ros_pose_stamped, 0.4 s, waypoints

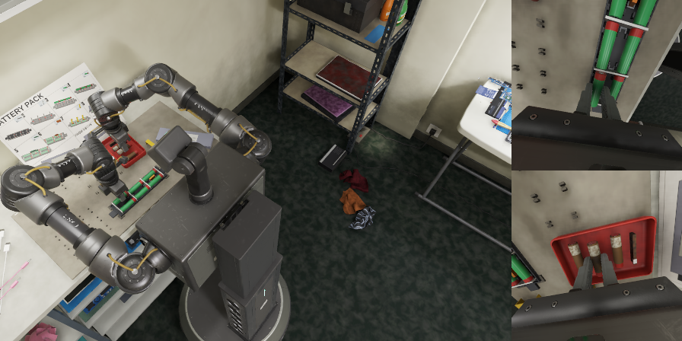R 611 -89 909, 0 -1 -100, 99 -11 0, 17. L 450 74 905, 0 0 -100, -100 3 0, 17. Base. Camera -391 322 2172, 33 -43 -84, -79 -61 0
right_pose: {position: {x: 0.6112, y: -0.0892, z: 0.9093}, orientation: {x: 0.744, y: 0.669, z: -0.004, w: 0.001}}
right_gripper: {position: 0.0171}
left_pose: {position: {x: 0.4502, y: 0.0738, z: 0.9048}, orientation: {x: 0.695, y: -0.719, z: -0.003, w: 0.000}}
left_gripper: {position: 0.0172}
base: {forward: 0.0000, left: 0.0000, turn_left: 0.000}

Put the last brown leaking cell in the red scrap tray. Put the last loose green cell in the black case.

right_pose: {position: {x: 0.6107, y: -0.0900, z: 0.8914}, orientation: {x: 0.744, y: 0.668, z: 0.001, w: 0.002}}
right_gripper: {position: 0.0124}
left_pose: {position: {x: 0.4508, y: 0.0736, z: 0.8896}, orientation: {x: 0.695, y: -0.719, z: -0.003, w: 0.000}}
left_gripper: {position: 0.0126}
base: {forward: 0.0002, left: 0.0000, turn_left: 0.000}
